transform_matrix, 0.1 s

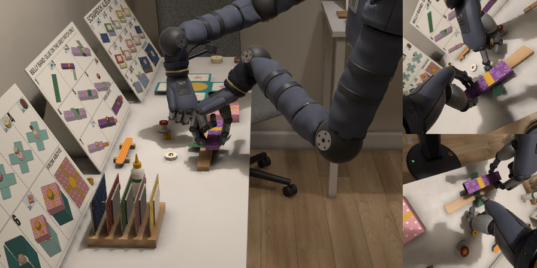R 523 -150 41, 19 -37 -91, -41 81 -42, 0, tips 33 78 95, 25 142 99, 5 40 64, -10 37 59, -22 38 54. L 441 -5 59, 0 15 -99, -100 3 0, 27, tips 15 -24 124, 23 -66 125, 7 -66 125, -10 -43 56, -22 -42 51. Camera 341 1471 740, 8 -91 -41, -100 -7 -3
right matrix: -0.893 -0.410 0.187 0.523 -0.451 0.812 -0.371 -0.150 0.000 -0.416 -0.909 0.041; gripper: 0.000; thumb: 0.033 0.078 0.095; index: 0.025 0.142 0.099; middle: 0.005 0.040 0.064; ring: -0.010 0.037 0.059; little: -0.022 0.038 0.054
left matrix: -0.028 -1.000 0.000 0.441 -0.988 0.028 0.154 -0.005 -0.154 0.004 -0.988 0.059; gripper: 0.027; thumb: 0.015 -0.024 0.124; index: 0.023 -0.066 0.125; middle: 0.007 -0.066 0.125; ring: -0.010 -0.043 0.056; little: -0.022 -0.042 0.051

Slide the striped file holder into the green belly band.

right matrix: -0.883 -0.425 0.200 0.531 -0.470 0.799 -0.376 -0.149 0.000 -0.426 -0.905 0.039; gripper: 0.001; index: 0.027 0.146 0.092; middle: 0.005 0.041 0.064
left matrix: -0.028 -1.000 0.000 0.447 -0.988 0.028 0.154 -0.004 -0.154 0.004 -0.988 0.059; gripper: 0.013; thumb: 0.016 -0.039 0.121; index: 0.023 -0.060 0.123; middle: 0.006 -0.059 0.122
